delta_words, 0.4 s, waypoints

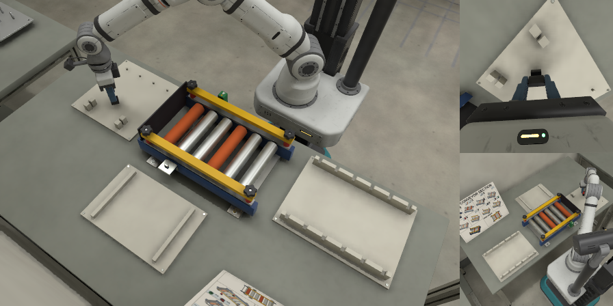R -376 843 779, -1 100 0, -33 0 94, 33. Base. Camera 1722, 2 84 55, 100 -2 0

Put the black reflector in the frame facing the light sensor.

R right 65 up 80 near 88 ccw 11 close 10 B500500500
